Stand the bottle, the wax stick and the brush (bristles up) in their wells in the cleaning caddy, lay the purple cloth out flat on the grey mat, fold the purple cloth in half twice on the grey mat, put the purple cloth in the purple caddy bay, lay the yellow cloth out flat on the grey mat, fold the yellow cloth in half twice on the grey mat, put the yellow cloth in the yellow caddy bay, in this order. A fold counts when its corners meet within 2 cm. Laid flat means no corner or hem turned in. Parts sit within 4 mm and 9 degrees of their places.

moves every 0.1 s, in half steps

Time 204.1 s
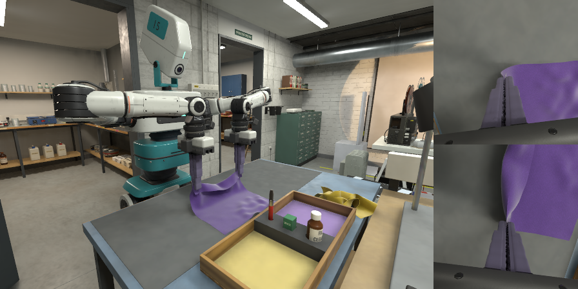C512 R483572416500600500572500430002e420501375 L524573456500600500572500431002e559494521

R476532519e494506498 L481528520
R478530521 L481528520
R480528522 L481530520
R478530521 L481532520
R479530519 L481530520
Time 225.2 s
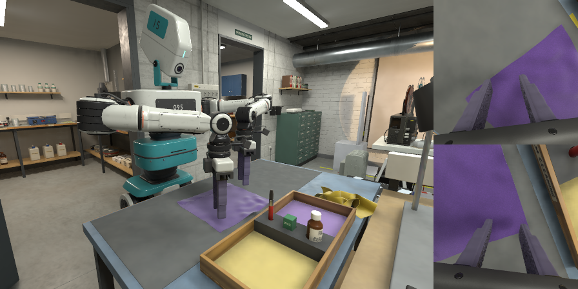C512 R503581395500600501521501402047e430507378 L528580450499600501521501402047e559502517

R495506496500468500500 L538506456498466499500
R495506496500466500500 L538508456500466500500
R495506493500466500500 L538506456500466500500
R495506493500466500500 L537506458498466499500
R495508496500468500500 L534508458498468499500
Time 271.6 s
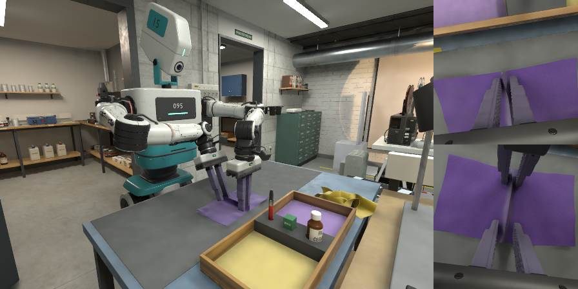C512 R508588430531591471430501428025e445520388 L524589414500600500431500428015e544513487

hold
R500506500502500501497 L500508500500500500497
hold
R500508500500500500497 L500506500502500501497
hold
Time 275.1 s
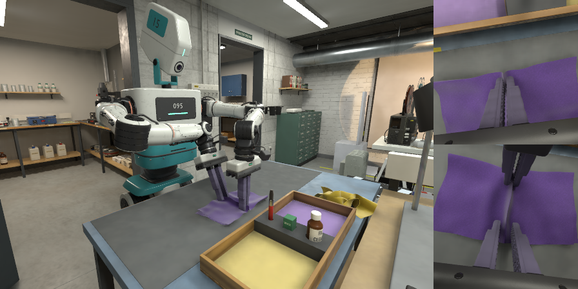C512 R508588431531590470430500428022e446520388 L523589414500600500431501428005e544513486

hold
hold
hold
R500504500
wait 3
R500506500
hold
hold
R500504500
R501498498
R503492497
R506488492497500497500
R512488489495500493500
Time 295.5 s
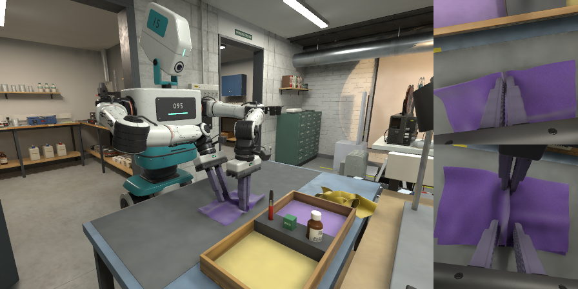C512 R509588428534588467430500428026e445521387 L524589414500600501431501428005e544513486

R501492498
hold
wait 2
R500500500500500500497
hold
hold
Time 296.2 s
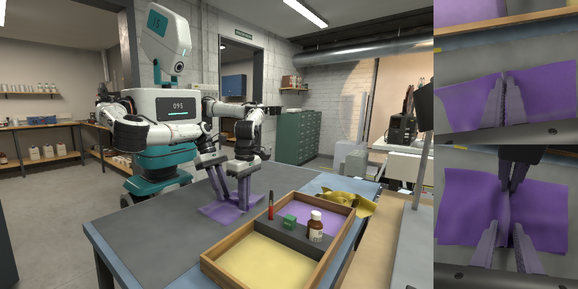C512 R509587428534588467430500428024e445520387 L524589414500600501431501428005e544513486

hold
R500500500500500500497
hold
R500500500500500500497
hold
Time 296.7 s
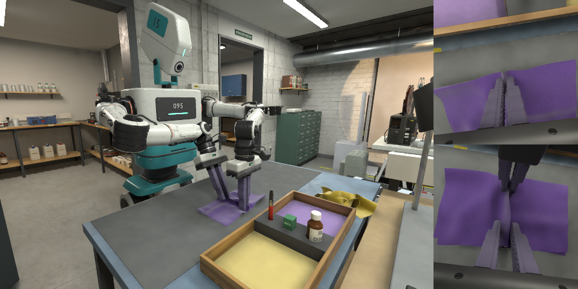C512 R509587428534588467430500428017e445520387 L524589414500600501431501428005e544513486

R500500500500500500497
hold
R500500500500500500497
hold
R500500500500500500497
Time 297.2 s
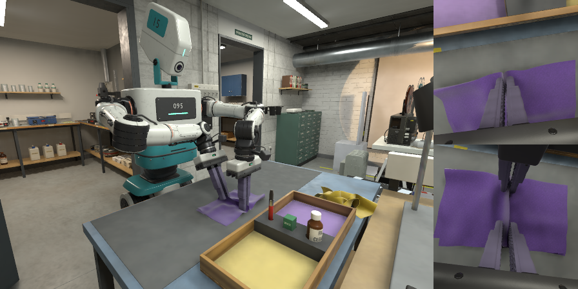C512 R509587428534588467430500428007e445520387 L524589414500600501431501428005e544513486

hold
R498500499500500500497
hold
hold
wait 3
R502498501500500500497 L500496500500500500504
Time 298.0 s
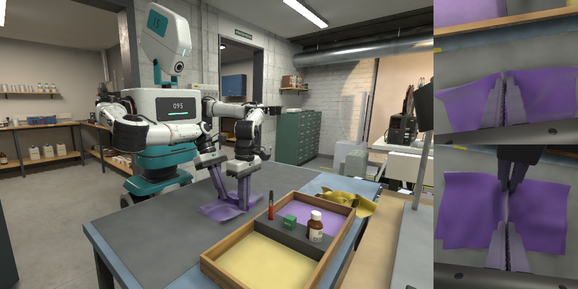C512 R509587428534588467430500428003e445520387 L524589414500600501431501428005e544513486

R502492501 L501492498
R500482500 L503482500
R498474499500500500504 L500472500
R500464500 L500460500498500499504
R500456503498500499500 L500452500
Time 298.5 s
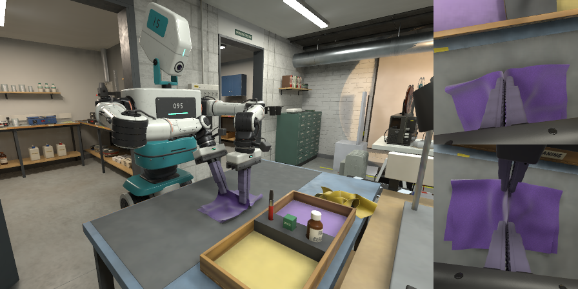C512 R509580428534588467430500428003e445517387 L524581414501600500431500428003e544510487

R502450501497500497500 L502448501497500497500
R504450501495500496500 L500446500497500497500
R503450503495500496500 L500442500497500495500
R502450501497500495500e506468502 L498442499495500493500e500462503
R501454498494500492500e506454502 L500442500494500492500e502476504
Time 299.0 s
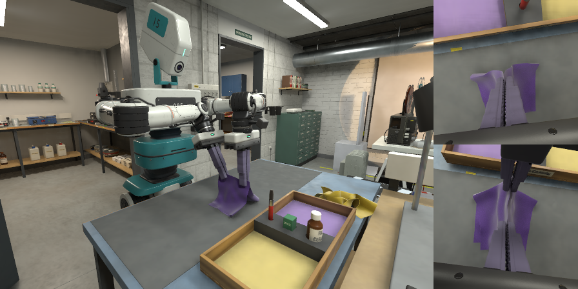C512 R509567428538586464431501428003e446510387 L524567414505600496431501428003e545501488

R503460497489500488500e508448506 L500442500490500490500e504464514
R504468498486500486500 L501446498486500486500
R507472495484500485500e511460512 L503446497483500483500
R509476495483500483500e515450517 L501444496481500482500
R509476495482500480500e515448523 L501446498482500480500
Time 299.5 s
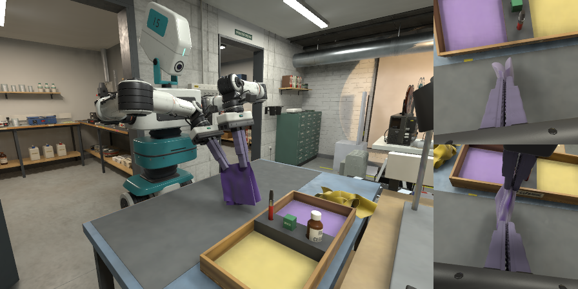C512 R511558427549574453431500428003e449497390 L524552413519597482431500428003e546491493

R507480495483500483500e515454523 L502454501484500482500
R505484494487500487500 L501460498486500486500
R504490495492500491500e509480515 L501472498490500490500
R501494498494500495500 L501484498495500493500
R500498500e504488508 L503492500497500497500
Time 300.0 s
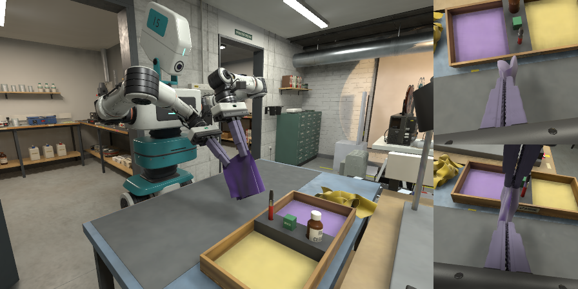C512 R512554426557561445431500428003e452489394 L524542414531591471431501428003e546485495

L500496500
hold
hold
hold
hold
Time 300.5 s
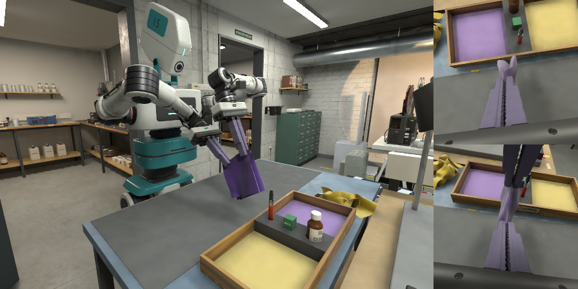C512 R512554426557561445431500428003e452488395 L524542414530591471431500428003e546485495

hold
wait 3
R499502502500500500527
hold
R499502502502500501500
hold
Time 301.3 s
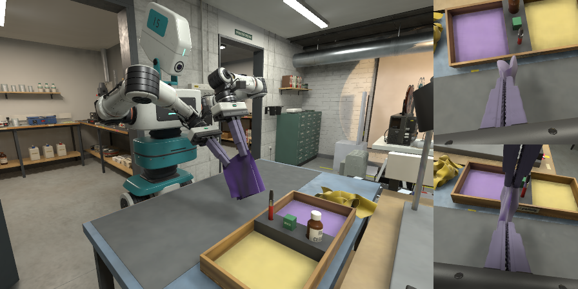C512 R512554426557561445431500428009e452488395 L524542414531591471431500428003e546485495

hold
hold
hold
hold
hold
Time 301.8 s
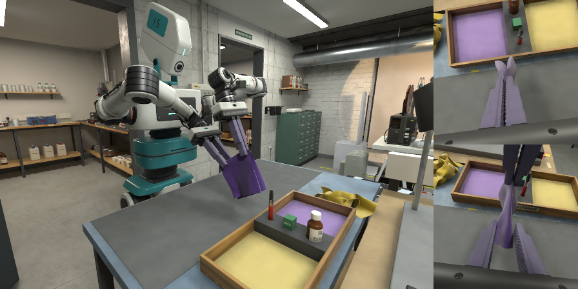C512 R512554426557562446431500428030e452488395 L524542414531591471431500428003e546485495

hold
hold
hold
hold
R500500500500500500496
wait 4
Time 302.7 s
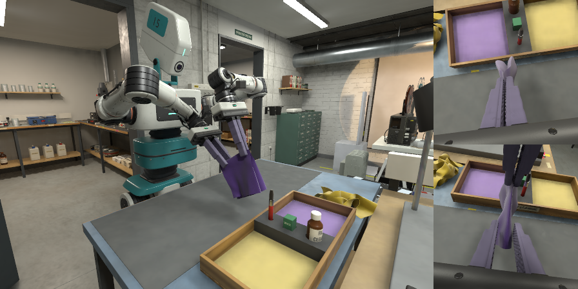C512 R512554426557562446431500428026e452488395 L524542414531591471431500428003e546485495

R500500500500500500496
hold
R500500500500500500496
hold
R500500500500500500496
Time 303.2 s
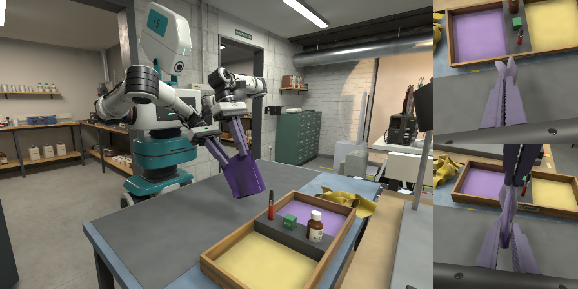C512 R512554426557562446431500428018e452488395 L524542414531591471431500428003e546485495

hold
R500500500500500500496
hold
R500500500500500500497
hold
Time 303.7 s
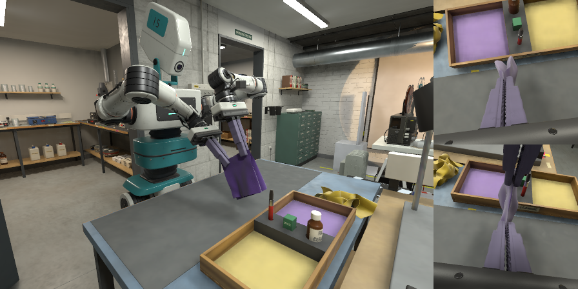C512 R512554426557562446431500428004e452488395 L524542414531591471431500428003e546485495

R500500500500500500497
hold
hold
R500500500500500500506
hold
hold
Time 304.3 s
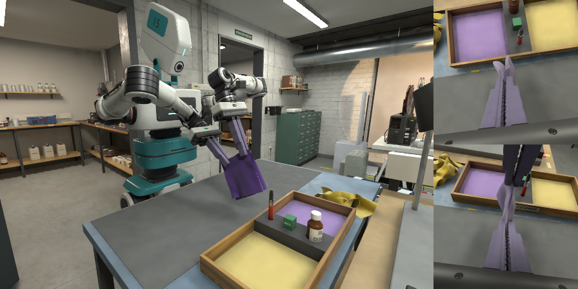C512 R512554426557562446431500428004e452488395 L524542414531591471431500428003e546485495

hold
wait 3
R497500497502500501500 L498504499502500501500
R493502497505500504500 L494508495505500504500
R488502493508500509500 L490514490508500509500
R483504489513500513500 L486520486513500513500
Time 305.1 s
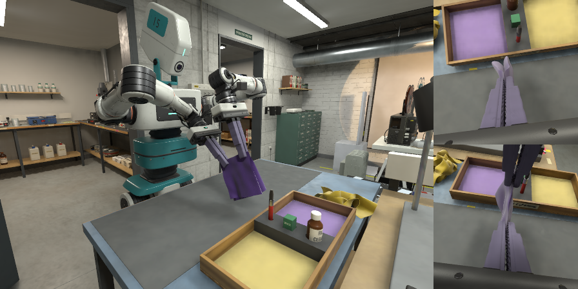C512 R511554426556564447431501428004e450488393 L523543413529592473431501428003e546487493

R479508485516500515500 L478524482516500515500
R473510483519500518500 L475526480516500518500
R470510483519500518500 L476528478516500518500
R471508482516500518500 L476528478516500518500
R472506480515500517500 L478526477516500515500
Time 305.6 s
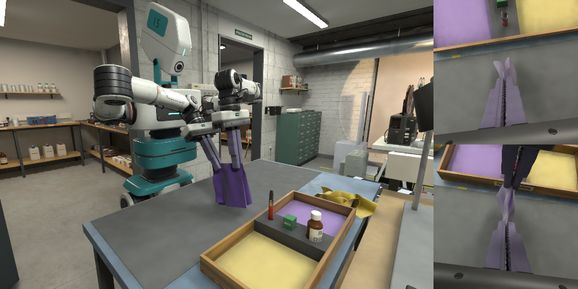C512 R504556421544580458431501428004e437489384 L517550408513598488431500428003e539492483

R475506480514500514500 L478524477513500513500
R480504481511500512500 L478520480510500510500
R483502483508500509500 L481516485508500509500
R488500490505500507500 L490510490505500507500
R494500495505500504500 L495506493503500503500
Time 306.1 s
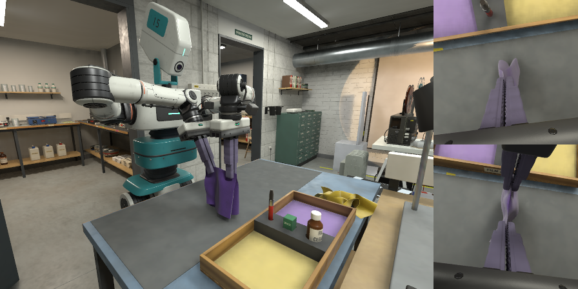C512 R498557416534589468431500428004e428491379 L512556402501600500430501428003e531497475

L497502497502500501500
hold
hold
hold
hold
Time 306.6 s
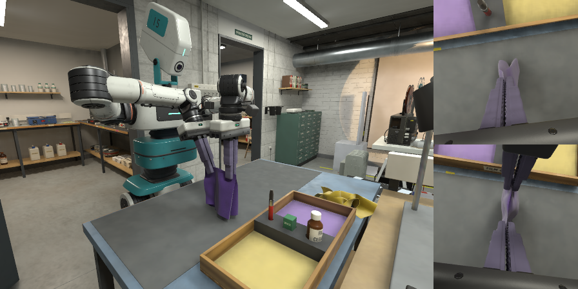C512 R498557416533589469431501428004e427491379 L511556402500600501430501428003e530497474

hold
hold
hold
hold
hold
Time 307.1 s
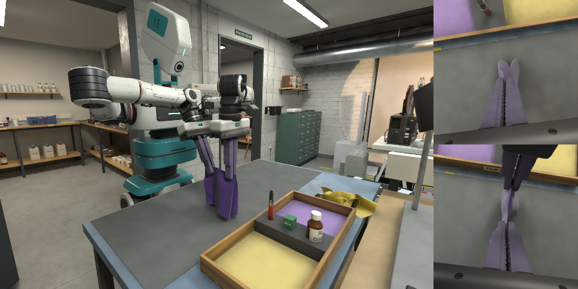C512 R498557416533589469431501428004e427491379 L511556402500600501430501428003e530497474

hold
hold
R502500501 L503502503
R505502504 L507504503
R512506507 L512508507
R518508512e526494513 L517510511
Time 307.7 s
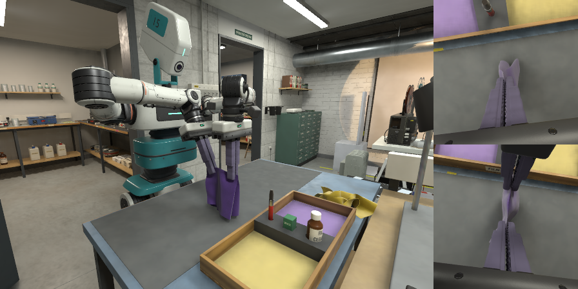C512 R499558417533589469431501428004e429491379 L513558403500600501430501428003e531498475

R522508518499500502500 L523510516499500502500
R524508522 L525510520
R524510525499500502500 L525512523499500502500
R525508526497500500500 L524510525499500502500e530502530
R527508527496500502500 L524508527497500503500
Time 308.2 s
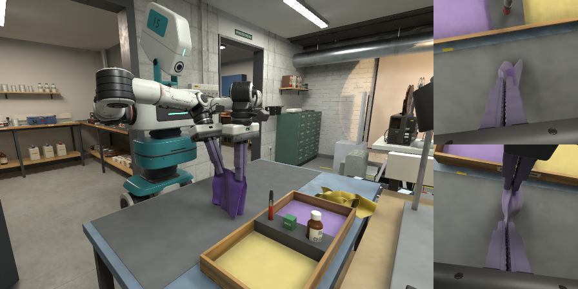C512 R506561423532589467431498428004e439491385 L520560409499600499430499428003e539499482

R524508527 L524508527497500503500
R523508526499500502500 L524510527
R522510523499500502500 L524510525499500502500
R524510525499500502500 L525508523497500503500
R525510526499500502500 L527508524
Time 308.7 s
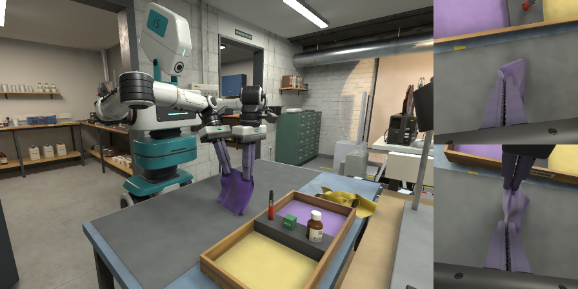C512 R512563430530589466430496428004e450492392 L526563415497600497431496428003e547501491

R522508523499500502500 L522508523499500502500
R518506520499500502500 L518506520499500502500
R513504513 L513504513
R508502506 L508504509
R503500503 Le502494504
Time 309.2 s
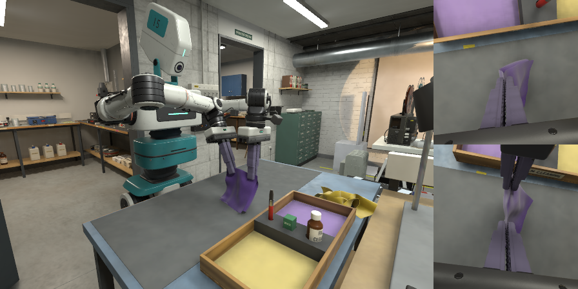C512 R517565434529589465430494429004e455493397 L531564420496600496431494428003e551503496

hold
hold
hold
hold
R502502501497500500500 L502502501499500502500
R506506505 L505504504497500503500
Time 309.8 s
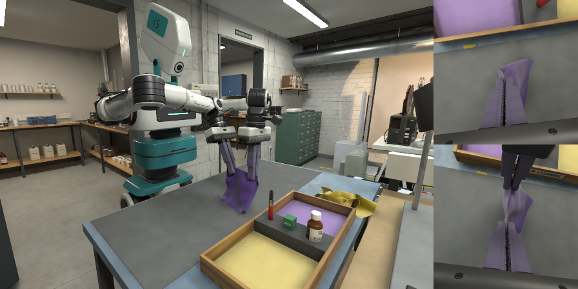C512 R517565435529589464430493428004e456493397 L531565420495600495431493428003e551502497

R510510510499500502500 L511510509497500503500
R513516513497500503500 L516516513496500505500
R517522517497500503500 L519520518493500505500
R519526521497500503500 L522524520493500505500
R518526522496498502500 L521528522495500506500
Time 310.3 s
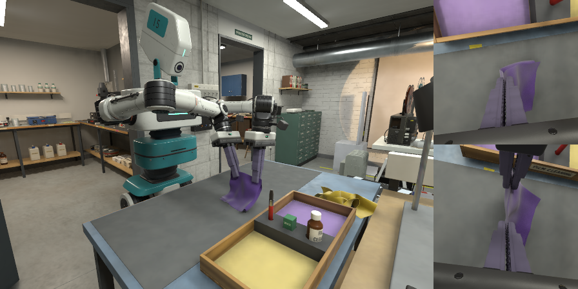C512 R521570439526589462430490429004e461496403 L535569424492599491431488429003e555506505

R519526521496498502500 L519528521495500506500
R519528518497500503500 L518530520495500506500
R516530518497500503500 L516530518493500505500
R516532518 L515530517493500505500
R516530515497500500500 L513528516495500506500
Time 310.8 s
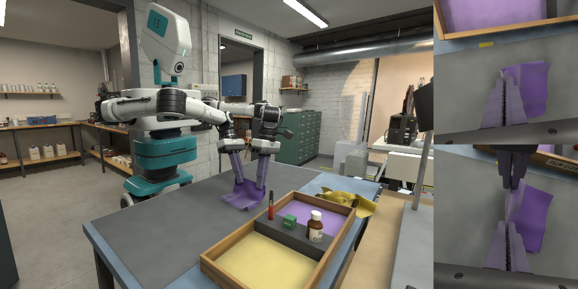C512 R525578444524588460431486429004e468501411 L540577430486598486432480430003e559512514

R514528511497500500500 L513528513495500506500
R511526512497500503500 L512526510496500505500
R508522509 L509522508496500502500e503506515
R506516505 L506518508
R503512503 L502512504499500502500
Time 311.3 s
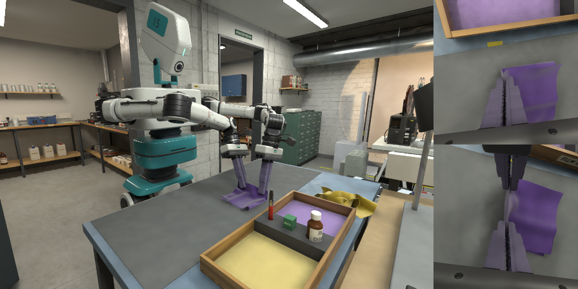C512 R529584447522588458431484429004e471504417 L543584433483597482433475430003e560516520

R502510501 L502508501
hold
R500506500499500502506
hold
R498504499
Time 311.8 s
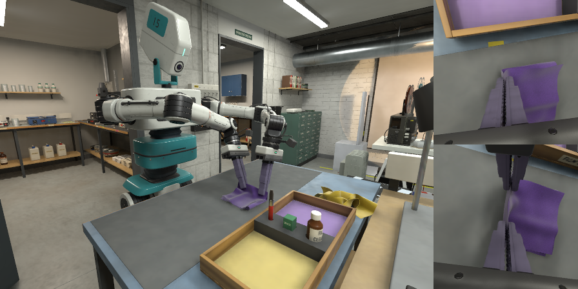C512 R529585447522588457431483429004e471505418 L543585433482597482433475430003e560516520

hold
hold
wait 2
R500502500503500500538 L503500500499500502500
R499500502 L503500500497500503500
R502494504503500497500 L502498501492500506500
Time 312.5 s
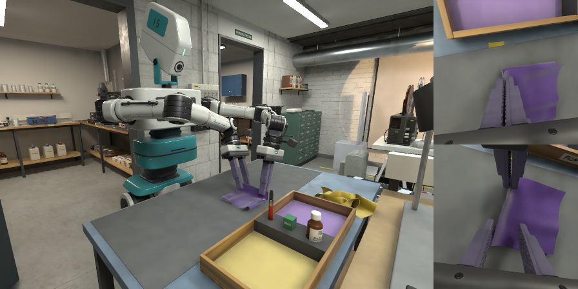C512 R529585447523588458431484429042e471505417 L543585432481596480433472431003e560517521

R506494505504500495500 L500496503490500510500
R512494510506500492500 L502496504487500513500
R515496517510500490500 L503498503483500517500
R515496520512500489500 L505500504481500520500
R515492520513500487500 L506500502478500521500
